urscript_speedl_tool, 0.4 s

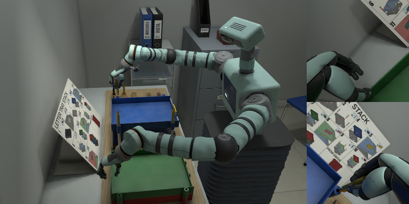R -171 654 1196, 0 100 0, -99 0 -13, 5, tips 13 30 104, 17 48 105, 4 48 105. L -142 757 693, 0 100 0, 99 0 13, 28, tips 13 -19 104, 18 -60 105, 4 -59 105. Base. Camera 888, 1 53 85, 100 -3 0

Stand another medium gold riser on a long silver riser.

speedl(in_tool([0.003, 0.003, 0.019, 0.00, 0.00, 0.00]), a=5) # right
rq_move(255) # right
set_thumb([0.000, 0.000, 0.000]) # right
set_index([0.000, 0.000, 0.000]) # right
set_middle([0.000, 0.000, 0.000]) # right
speedl(in_tool([0.000, 0.000, 0.000, 0.00, 0.00, 0.00]), a=5) # left
rq_move(166) # left
set_thumb([0.000, 0.000, 0.000]) # left
set_index([0.000, 0.000, 0.000]) # left
set_middle([0.000, 0.000, 0.000]) # left
set_base([0.000, 0.000, 0.000])
